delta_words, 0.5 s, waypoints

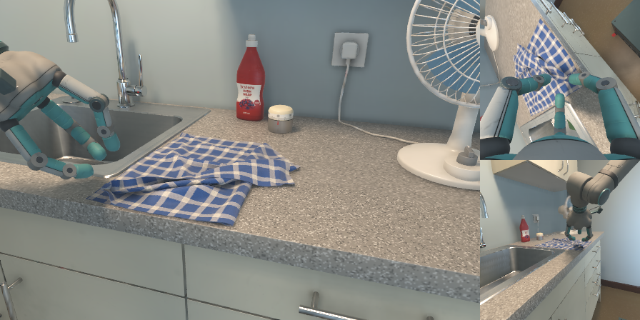R -221 214 532, 65 76 7, -76 64 9, 42, tips 0 -31 179, 26 15 179, -26 15 179. Camera 1202, 0 39 92, 100 -1 0

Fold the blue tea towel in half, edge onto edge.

R right 158 up 14 away 42 tipaway 6 cw 17 tipleft 27 open 1t500500500i500500500m500500500
